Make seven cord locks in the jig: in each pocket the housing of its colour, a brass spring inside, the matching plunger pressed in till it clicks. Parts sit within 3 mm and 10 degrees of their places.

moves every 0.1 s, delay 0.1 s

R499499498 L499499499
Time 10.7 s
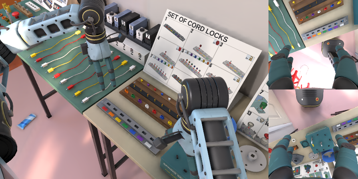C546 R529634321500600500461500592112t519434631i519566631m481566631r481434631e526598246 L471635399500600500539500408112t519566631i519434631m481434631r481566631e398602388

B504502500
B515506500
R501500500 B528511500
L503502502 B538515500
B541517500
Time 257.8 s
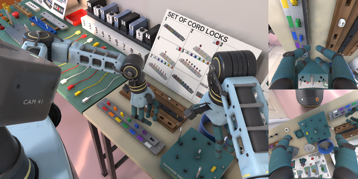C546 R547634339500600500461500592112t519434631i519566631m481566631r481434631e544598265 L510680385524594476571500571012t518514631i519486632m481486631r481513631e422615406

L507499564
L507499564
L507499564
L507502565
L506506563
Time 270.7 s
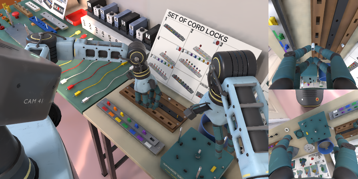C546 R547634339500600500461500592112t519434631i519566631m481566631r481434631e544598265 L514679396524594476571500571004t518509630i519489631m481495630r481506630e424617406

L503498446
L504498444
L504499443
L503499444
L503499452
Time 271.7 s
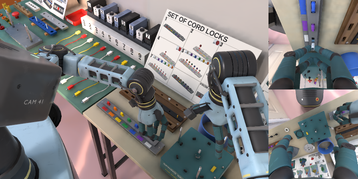C546 R547634339500600500461500592112t519434631i519566631m481566631r481434631e544598265 L516678364524594476571500571004t518509630i519489631m481495630r481506630e431627403

hold
L500504499
L500509499
L499513499
L499513499
L499511499
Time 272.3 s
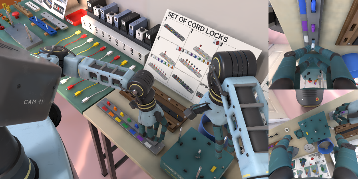C546 R547634339500600500461500592112t519434631i519566631m481566631r481434631e544598265 L516681364524594476571500571004t518509630i519489631m481495630r481506630e431628403

L499508499
L499505499
hold
hold
hold
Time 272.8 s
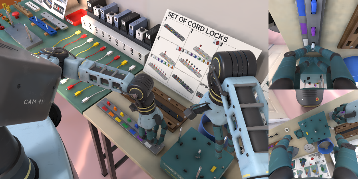C546 R547634339500600500461500592112t519434631i519566631m481566631r481434631e544598265 L516684364524594476571500571004t518509630i519489631m481495630r481506630e431629402

L500501499t500491496i500513494m500512494r500488494
L500503499t500490496i500515493m500514493r500486493
L500503499t500497499i500505498m500505498r500495498
Lt500502500i500499500m500499500r500501500
Lt500504500i500496500m500496500r500504500
hold
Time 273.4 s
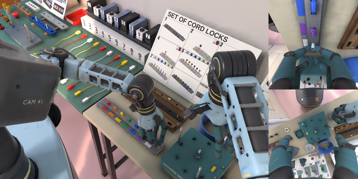C546 R547634339500600500461500592112t519434631i519566631m481566631r481434631e544598265 L516685364524594476571500571005t518510630i519489630m481494631r481507630e431629402

hold
L499500499t500502500i500496501
L499492499t500500501m500499500r500501500
L500485500t500499500i500495502
L505482504t500499500i500499501m500496500r500503500
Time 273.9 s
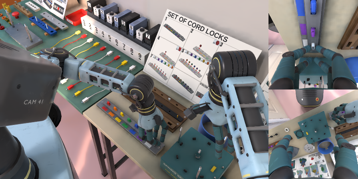C546 R547634339500600500461500592112t519434631i519566631m481566631r481434631e544598265 L516684364524594476571500571012t518513631i519485630m481491630r481510630e431628402

L511485510t500501500i500501500
L521490519m500496501r500503501
L529494528
L536497535
L539499538m500499500
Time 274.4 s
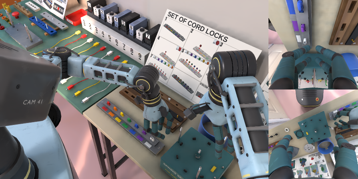C546 R547634339500600500461500592112t519434631i519566631m481566631r481434631e544598265 L524680371524594476571500571012t518514631i519485631m481487631r481514631e437630402

L541503540
L540506539
L535509534
L528510527
L518507517
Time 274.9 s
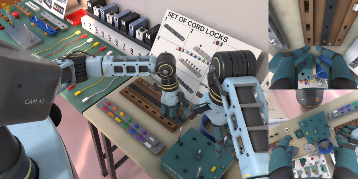C546 R547634339500600500461500592112t519434631i519566631m481566631r481434631e544598265 L538681386523594475571501571012t518514631i519486631m481486631r481514631e448632400

hold
hold
L500500500
hold
hold
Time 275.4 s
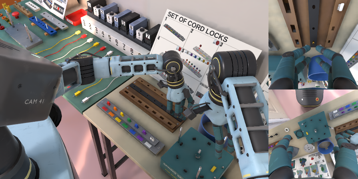C546 R547634339500600500461500592112t519434631i519566631m481566631r481434631e544598265 L543683391524594476571500571012t518514631i519486631m481486631r481514631e453633398

L499505500
L499510500
L499513500
L499511499
L499507499
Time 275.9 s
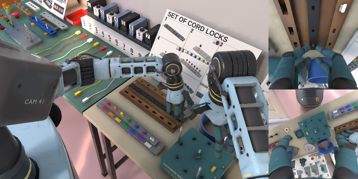C546 R547634339500600500461500592112t519434631i519566631m481566631r481434631e544598265 L543686391524594476571500571012t518514631i519486631m481486631r481514631e453634398

hold
hold
Lt500496500i500504500m500505500r500495500
hold
Lt500496500i500504500r500495500
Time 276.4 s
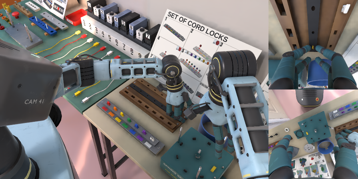C546 R547634339500600500461500592112t519434631i519566631m481566631r481434631e544598265 L543688391524594476571500571009t518512631i519487631m481488631r481512631e453634398

Lt500496500i500505500m500505500r500495500
Lt500496500m500505500r500495500
Lt500496500i500505500r500495500
Lt500498499i500503499m500502499r500497499
Li500503498r500498498
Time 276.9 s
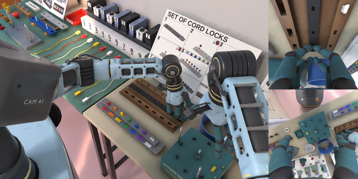C546 R547634339500600500461500592112t519434631i519566631m481566631r481434631e544598265 L543688391524594476571500571002t518509632i519490632m481493632r481507632e453634398

hold
hold
hold
L499494499
L499488498
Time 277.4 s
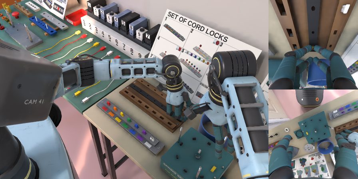C546 R547634339500600500461500592112t519434631i519566631m481566631r481434631e544598265 L543688391524594476571500571003t518509631i519490631m481493631r481507631e453634398

L497480496
L493476492
L485477484
L476481475
L466488465
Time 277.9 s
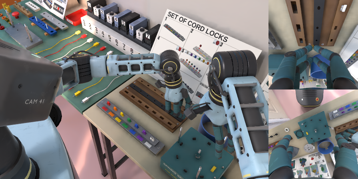C546 R547634339500600500461500592112t519434631i519566631m481566631r481434631e544598265 L540680388524594476570500571002t518509631i519490631m481493631r481507630e450632399

L458494457
L453498452
L452499451
L458500457
L466500465
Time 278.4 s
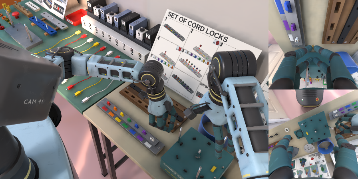C546 R547634339500600500461500592112t519434631i519566631m481566631r481434631e544598265 L522678370525594477570499571002t518509631i519490631m481493631r481507630e434628403

L479501478
L489500488
hold
hold
hold
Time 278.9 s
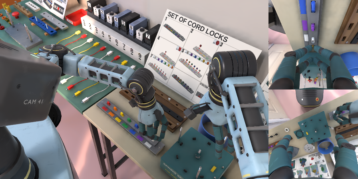C546 R547634339500600500461500592112t519434631i519566631m481566631r481434631e544598265 L516678364524594476570500571002t518509631i519490631m481493631r481507630e431627403

hold
L499504500t500497499i500505498m500504498r500496498
L499508500
L499511500
L499510499i500504499r500496499
L499509499
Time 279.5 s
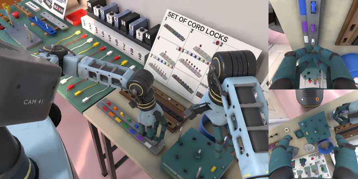C546 R547634339500600500461500592112t519434631i519566631m481566631r481434631e544598265 L516681364524594476571500571001t518508631i519491630m481493630r481506630e431627403

L499507499
hold
hold
hold
hold
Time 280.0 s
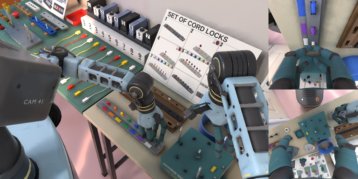C546 R547634339500600500461500592112t519434631i519566631m481566631r481434631e544598265 L516683364524594476571500571002t518508631i519490631m481493630r481506631e430628403

L500500499t500495498i500509496m500508497r500492496
Li500510496m500509496r500491496
Lt500498499i500503499m500503499r500497499
Lt500501500i500498500m500498500r500502500
Lt500504500i500496500m500496500r500504500
Lt500505500i500495500m500495500r500505500
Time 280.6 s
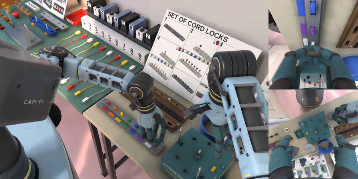C546 R547634339500600500461500592112t519434631i519566631m481566631r481434631e544598265 L516683365524594476571500571003t518509631i519490631m481492631r481507631e431628403

hold
Li500499500m500497500r500504500
Lm500497500
L499498499r500502500
L499493499
L500487500
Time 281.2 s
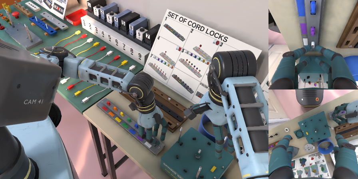C546 R547634339500600500461500592112t519434631i519566631m481566631r481434631e544598265 L516683365524594476571500571011t518513631i519487631m481487630r481513631e431628403

L503487507
L507491516
L513495530i500499500
L519497542
L522499551r500501500
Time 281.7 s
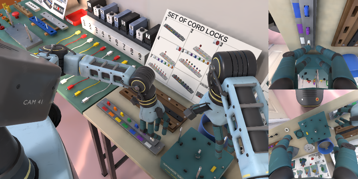C546 R547634339500600500461500592112t519434631i519566631m481566631r481434631e544598265 L519680371524594476571500571011t518513631i519486631m481486630r481513631e432627403

L525499556
L525499559
L526499560
L526502560
L525506559
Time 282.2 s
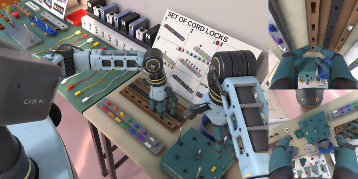C546 R547634339500600500461500592112t519434631i519566631m481566631r481434631e544598265 L528680392524594475571501571011t518514631i519486631m481486630r481514631e438628403

L522510551
L518511541
L511509525
hold
hold
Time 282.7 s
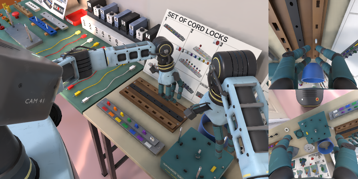C546 R547634339500600500461500592112t519434631i519566631m481566631r481434631e544598265 L537683412524594475571501571012t518514631i519486631m481486630r481514631e451629401

hold
hold
hold
L499505499
L499510500
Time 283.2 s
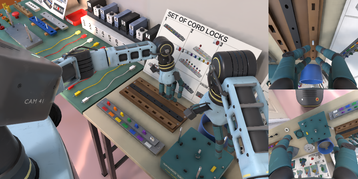C546 R547634339500600500461500592112t519434631i519566631m481566631r481434631e544598265 L537684413524594476571500571012t518514631i519486631m481486630r481514631e451629401

L499513499
L499511499
L499507499
hold
hold
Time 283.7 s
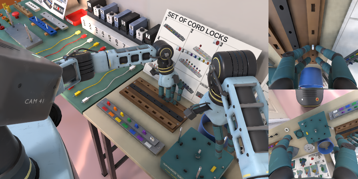C546 R547634339500600500461500592112t519434631i519566631m481566631r481434631e544598265 L537688414524594476571500571011t518514631i519486631m481486630r481514631e452630400

Lt500496500i500504500m500504500r500496500
hold
Lt500496500
Lt500495500i500505500m500504500r500496500
Li500505500r500496500
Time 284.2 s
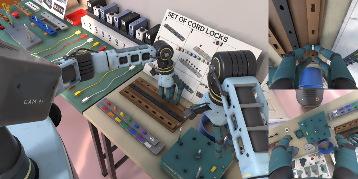C546 R547634339500600500461500592112t519434631i519566631m481566631r481434631e544598265 L537688414524594476571500571005t518509631i519489631m481490630r481510631e452630400

Lt500495500i500505500m500504500r500496500
Lt501500500i500500499m500504501r500496501
Li500500499r500496500
Lt500496498i500507497m500503498r500496498
L499497499t500493497i500512496m500508495r500491495
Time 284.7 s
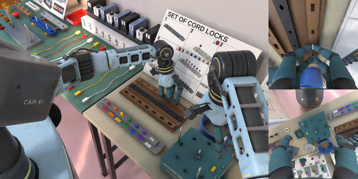C546 R547634339500600500461500592112t519434631i519566631m481566631r481434631e544598265 L537688414524594476571500571003t518508631i519489631m481493632r481507632e452630400

L499491499
L499483497t500492497
L497477494t500493497i500511496m500507497r500494497
L494476486i500509496m500506497
L490479476t500497499i500506498m500503499r500498499
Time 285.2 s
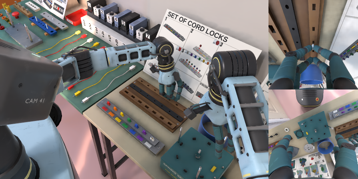C546 R547634339500600500461500592112t519434631i519566631m481566631r481434631e544598265 L537683413524594476571500571001t518507631i519490632m481494630r481506630e451629401

L485484465
L480490455t500496498i500507497m500504498r500496498
L477495448t500495498i500508497m500505498r500495498
L475498443t500494498i500509496m500506497r500494497
L475499442i500510496m500507497r500493497
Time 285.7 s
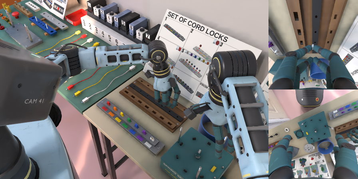C546 R547634339500600500461500592112t519434631i519566631m481566631r481434631e544598265 L530678397525594477570499571001t518507631i519490632m481493630r481506631e441627403

L475499441t500493497i500511495m500508496r500492496
L475499442
L475500442
L477500446
L480501455
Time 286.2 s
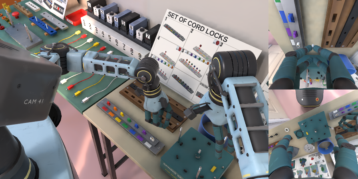C546 R547634339500600500461500592112t519434631i519566631m481566631r481434631e544598265 L521678374525594477570499571000t518507631i519490632m481494630r481506630e433626404

L486500467
L492500481
Lt500495498i500510496m500506498r500494498
Lt500497499i500507498m500503499r500497499
Li500506498m500502499
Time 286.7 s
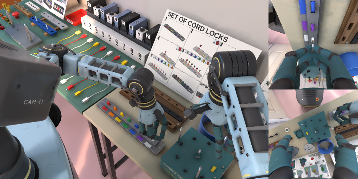C546 R547634339500600500461500592112t519434631i519566631m481566631r481434631e544598265 L516678364524594476570500571000t518507631i519490632m481494630r481506630e431626403

hold
L499500499
L499503499
L500507499
L500509499
L500510499
L499508499
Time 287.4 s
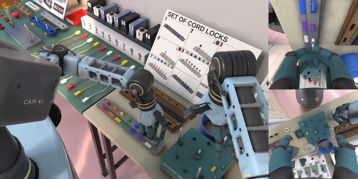C546 R547634339500600500461500592112t519434631i519566631m481566631r481434631e544598265 L516680364524594476571500571001t518507631i519490632m481493630r481506631e431627403

L499506499
hold
hold
L500500499
hold
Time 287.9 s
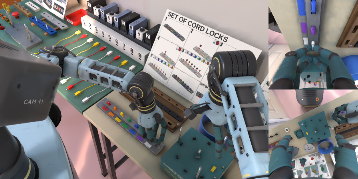C546 R547634339500600500461500592112t519434631i519566631m481566631r481434631e544598265 L516683364524594476571500571001t518507631i519490632m481493630r481506631e431628403

hold
hold
L499501499t500493497i500511495m500508497r500492496
L499502499m500509496
Lt500498499i500504499m500503499r500497499
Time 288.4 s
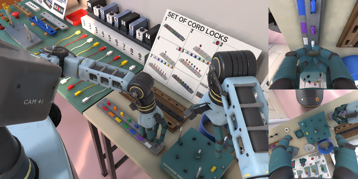C546 R547634339500600500461500592112t519434631i519566631m481566631r481434631e544598265 L516683364524594476571500571001t518507631i519490632m481493630r481506630e431628403

Lt500501500i500498500m500498500r500502500
Lt500504500i500496500m500496500r500504500
Lt500505500i500494500m500494500r500506500
Lt500506500i500495499r500506500
Li500498500
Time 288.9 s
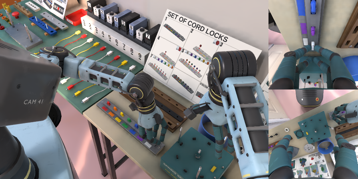C546 R547634339500600500461500592112t519434631i519566631m481566631r481434631e544598265 L516684364524594476571500571007t518510631i519487632m481490630r481509630e431628403

Lt500502500m500498501
Li500501500
L500495499
L499491499t500495500i500507500m500505500r500496501
L499491499
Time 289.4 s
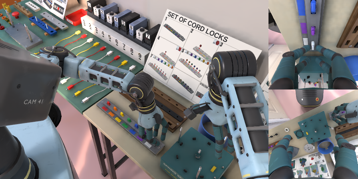C546 R547634339500600500461500592112t519434631i519566631m481566631r481434631e544598265 L516683364524594476571500571013t518514631i519485632m481487631r481513631e431628403

Lt500495500m500506500
Lt500495500i500507499m500505500r500495500
Lt500495500m500505500r500494500
L500501499t500496498i500507497m500506497r500493497
L500504498t500490495i500516492m500516492r500484492
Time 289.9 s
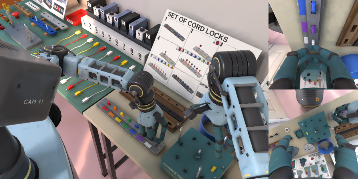C546 R547634339500600500461500592112t519434631i519566631m481566631r481434631e544598265 L516681364524594476571500571000t518506631i519494631m481493632r481507632e431627403

L500507498t500492496i500513494m500514493r500486493
L500507499t500492497i500513494
L499506499t500491496i500514493m500515493r500485493
hold
Lt500495498i500508497m500508497r500491497
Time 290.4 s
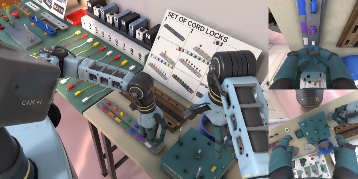C546 R547634339500600500461500592112t519434631i519566631m481566631r481434631e544598265 L516683364524594476571500571000t518505630i519496630m481495631r481506631e431628403

L500504499t500494498i500509497m500509496r500490496
L500504499i500510496m500511495r500489495
Lt500494498i500509497m500509496r500490496
Li500510496m500511495r500489495
Lt501495498i500508497m500509496r500491496
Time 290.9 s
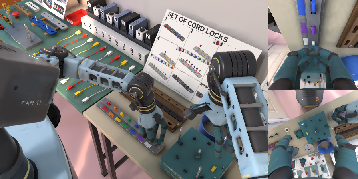C546 R547634339500600500461500592112t519434631i519566631m481566631r481434631e544598265 L516683364524594476571500571000t518505631i519496631m481494631r481506631e431628403

L499502499
L499497499t501498498i500504498m500505497r500495497
L499488499t500504500i500496500m500498499r500502499
L498475500t500517501i500482501m500483500r500516500
L496461501t500507500i500491500m500493500r500507500
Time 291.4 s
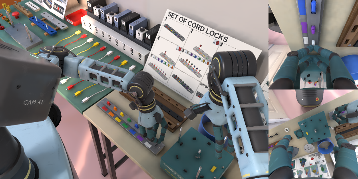C546 R547634339500600500461500592112t519434631i519566631m481566631r481434631e544598265 L516681364524594476571500571000t519508631i519494631m481493631r481508631e431628403

L491448503t500515500i500483500m500483500r500516500
L486441507t500503500i500494500m500495500r500505500
L480439510t500515500i500484500m500484500r500516500
L476442512t500522500i500476500m500476500r500524500
L476453511t500533500i500466500m500466500r500534500
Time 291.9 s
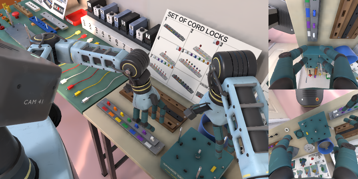C546 R547634339500600500461500592112t519434631i519566631m481566631r481434631e544598265 L512660367525594477570499571035t519526632i519475631m481475631r481525632e428618406

L480465508t500533500i500465500m500465500r500535500
L487479504i500473499m500473499r500527499
Lt500513499
L497496500
hold
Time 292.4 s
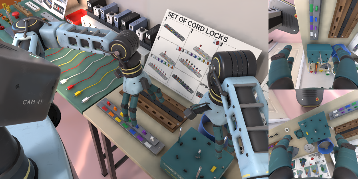C546 R547634339500600500461500592112t519434631i519566631m481566631r481434631e544598265 L506649370524594476571500571112t519564631i519435631m481435631r481565631e420604407

Lt500501500
hold
hold
hold
hold
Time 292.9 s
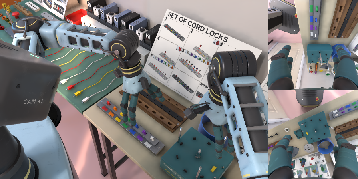C546 R547634339500600500461500592112t519434631i519566631m481566631r481434631e544598265 L505649370524594476571500571112t519566631i519434631m481434631r481566631e420604407

hold
hold
hold
hold
hold
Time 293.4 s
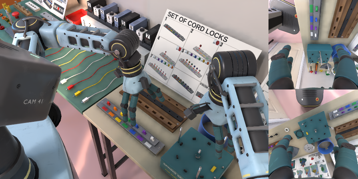C546 R547634339500600500461500592112t519434631i519566631m481566631r481434631e544598265 L505649370524594476571500571112t519566631i519434631m481434631r481566631e420604407

done
